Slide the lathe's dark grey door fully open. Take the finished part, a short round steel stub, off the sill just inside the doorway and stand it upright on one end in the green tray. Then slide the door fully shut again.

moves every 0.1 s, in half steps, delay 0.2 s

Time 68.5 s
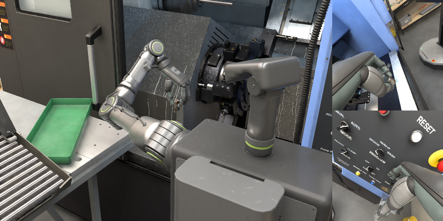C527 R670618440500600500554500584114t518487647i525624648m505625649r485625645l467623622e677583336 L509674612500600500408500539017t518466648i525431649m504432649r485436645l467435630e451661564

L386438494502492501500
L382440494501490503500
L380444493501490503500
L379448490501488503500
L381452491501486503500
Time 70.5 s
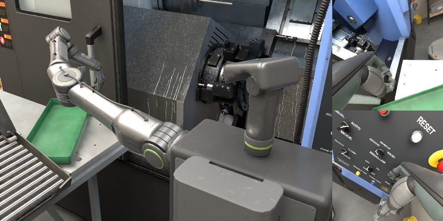C527 R670618440500600500554500584114t518487647i525624648m505625649r485625645l467623622e677583336 L421662613502600497402501483017t518466648i525431649m504432649r485436645l467435630e421628540

L439538509498458504500
L444538514500458504500
L454536519501460503500
L461536523503462504500
L469534525504464502500
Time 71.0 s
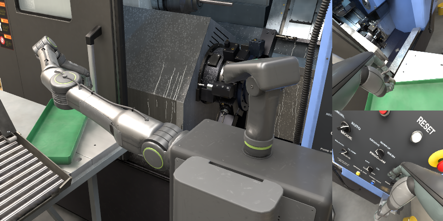C527 R670618440500600500554500584114t518487647i525624648m505625649r485625645l467623622e677583336 L409671616501600496411499455017t518466648i525431649m504432649r485436645l467435630e419630537

L474536525504468502500
L479534523504470500500
L484532523504472500500
L485528521504474502500
L486526520504476502500
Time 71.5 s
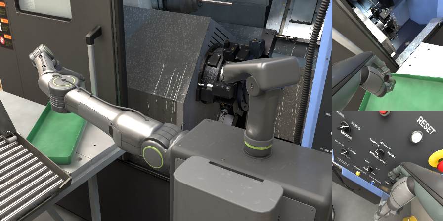C527 R670618440500600500554500584114t518487647i525624648m505625649r485625645l467623622e677583336 L403679622502600498423500436017t518466648i525431649m504432649r485436645l467435630e417632535

L486524515504478502500
L486522511502480501500
L486518506502482501500
L487514503502484501500
L487512500501486503500
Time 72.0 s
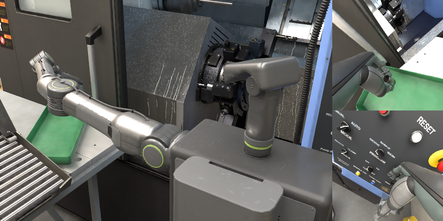C527 R670618440500600500554500584114t518487647i525624648m505625649r485625645l467623622e677583336 L400684625501600500434500425017t518466648i525431649m504432649r485436645l467435630e416634534

L487510498501488503500t500482495m501506498
hold
hold
hold
hold
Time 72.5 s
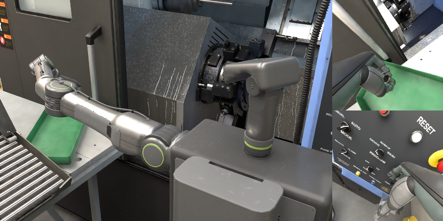C527 R670618440500600500554500584114t518487647i525624648m505625649r485625645l467623622e677583336 L398687626500600500439500420017t517466648i525431649m505432650r485436645l467435630e415634532

hold
hold
hold
L503494495
L504494493
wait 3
Lt502483495m500508496
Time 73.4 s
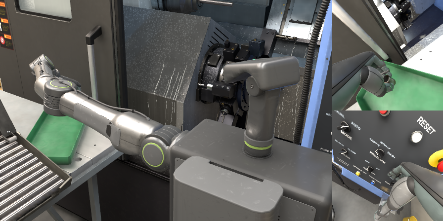C527 R670618440500600500554500584114t518487647i525624648m505625649r485625645l467623622e677583336 L398687625500600500439500420017t517466648i525431649m505432650r485436645l467435630e414633531

hold
L502498496
L502500496
L502504496
L502506496
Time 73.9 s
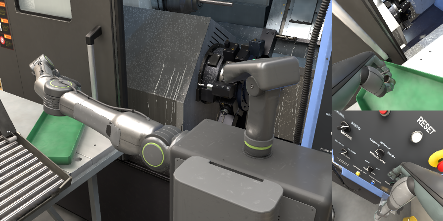C527 R670618440500600500554500584114t518487647i525624648m505625649r485625645l467623622e677583336 L398687625500600500439500420017t517466648i525431649m504432649r485436645l467435630e414633531

L502508496
L500508496
L500508496
L500506496
L502506496
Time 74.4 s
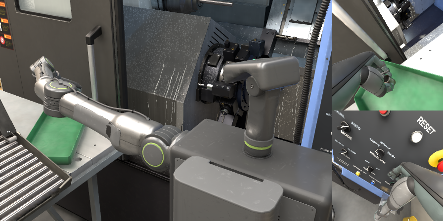C527 R670618440500600500554500584114t518487647i525624648m505625649r485625645l467623622e677583336 L398689625500600500439500420017t517466648i525431649m504432649r485436645l467435630e414634531

L502504496
L502504496
L502504496
L502504496
L502504496
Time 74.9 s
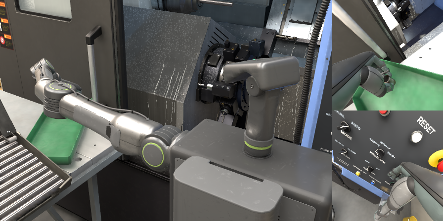C527 R670618440500600500554500584114t518487647i525624648m505625649r485625645l467623622e677583336 L398691625500600500439500420017t517466648i525431649m504432649r485436645l467435630e414636531

L501502498
L502502496
L502502496
L502504496
L500504496
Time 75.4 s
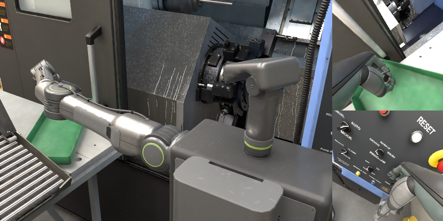C527 R670618440500600500554500584114t518487647i525624648m505625649r485625645l467623622e677583336 L398693626500600500439500420017t517466648i525431649m504432649r485436645l467435630e414637531

L502496496
hold
hold
hold
L500496496
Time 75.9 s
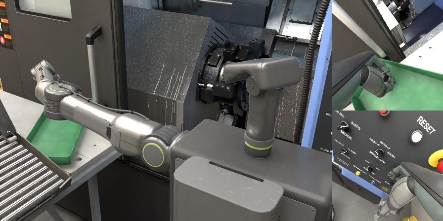C527 R670618440500600500554500584114t518487647i525624648m505625649r485625645l467623622e677583336 L398693626500600500439500420017t517466648i525431649m504432649r485436645l467435630e414637531

Lt503482495m501506497
Lt502486496i499508497m501505498
Lt501495499i500503499m500502499
Lt499500500i500501500m499500500
Lt499501500i500499500m500499500r500499500l500499500
Lr500498500l500498500
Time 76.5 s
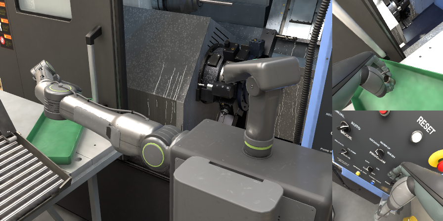C527 R670618440500600500554500584114t518487647i525624648m505625649r485625645l467623622e677583336 L398693625500600500439500420018t518467648i525430649m504432649r485436645l467435630e414637531

Lt500501500i500499500m500499500r500498500l500498500
Lt500502500i500498500m500497500r500497500l500497500
Lt500505500i500491500m500491500r500492500l500492500
Lt500507500i500488500m500487500r500486500l500489500
Lt501508500i500488500m500487500r500481500l499485500
Lt501509500i500489500m500488500r500487500l499482500
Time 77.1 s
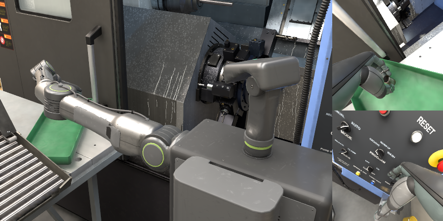C527 R670618440500600500554500584114t518487647i525624648m505625649r485625645l467623622e677583336 L398693625500600500439500420034t517473648i525421649m504422649r485426645l468426630e414637531

Lr500489500l500487500
Lt500503500l501492500
Lt500499500
hold
hold
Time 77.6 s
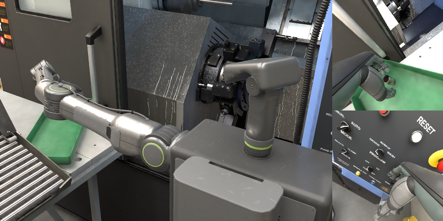C527 R670618440500600500554500584114t518487647i525624648m505625649r485625645l467623622e677583336 L398693625500600500439500420052t518480648i525410649m504410650r485409645l468407630e414637531

L502490496t500499500
L502482496
L501472498
L501466498
L501460498
L501458498500502500500
L502460496504510502500
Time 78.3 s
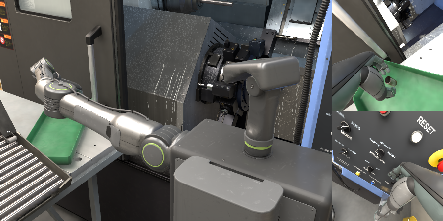C527 R670618440500600500554500584114t518487647i525624648m505625649r485625645l467623622e677583336 L398689626500600500439500420052t518479648i525410649m504410650r485409645l468407630e414634532

L503464495508518502500
L504464493513526505500
L505462491515532506500
L505460487514536507500
L506458483515540506500
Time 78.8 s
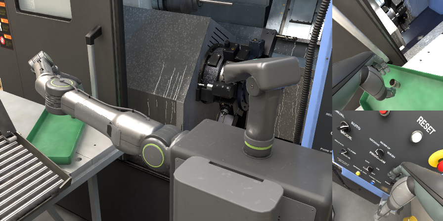C527 R670618440500600500554500584114t518487647i525624648m505625649r485625645l467623622e677583336 L398682626498600505432502427052t518479648i525410649m504410650r485409645l468407630e415631532

L510456480517542506500
L513454480517544506500
L515454479517544506500
L518454478517546506500
L521454481520546506500
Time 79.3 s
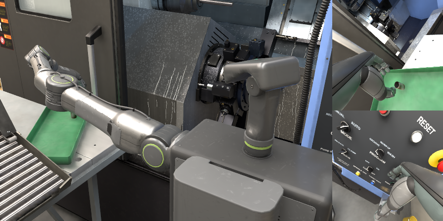C527 R670618440500600500554500584114t518487647i525624648m505625649r485625645l467623622e677583336 L400674624497599517414506449052t518479648i525410649m504410650r485409645l468407630e416628533

L525454486521546506500
L530454490523546507500
L534454495524544506500
L538454501526542507500
L539454507529540506500
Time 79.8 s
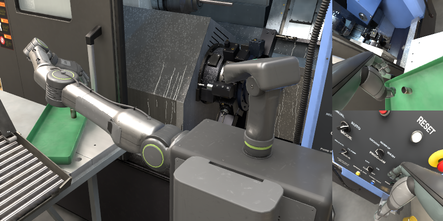C527 R670618440500600500554500584114t518487647i525624648m505625649r485625645l467623622e677583336 L404665622500595532402506480052t518479648i525410649m504410650r485409645l468407630e417624533

L540456514529536506500
L539458520529532504500
L536460525531526505500
L533462528532522503500
L527464530530518502500
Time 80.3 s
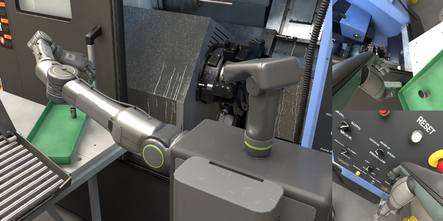C527 R670618440500600500554500584114t518487647i525624648m505625649r485625645l467623622e677583336 L412656626506587549400503507052t518479648i525410649m504410650r485409645l468407630e418621534

L522464532530514499500
L516468535530508499500
L510470537528502498500
L507478535521498498500
L505482534514496498500
